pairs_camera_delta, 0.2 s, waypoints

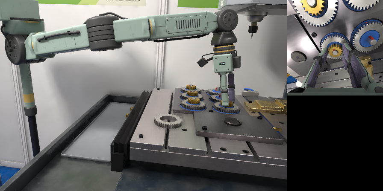R 274 10 727, 13 97 20, 49 -24 84, 38. Base. Camera 1111, 4 -95 -29

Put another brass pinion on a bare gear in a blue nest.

position x=+0 y=+1 z=+0 rotation rx=+0.1 ry=+0.0 rz=+0.0 grip=-12 | base forward=+0 left=+0 turn_left=+0.0
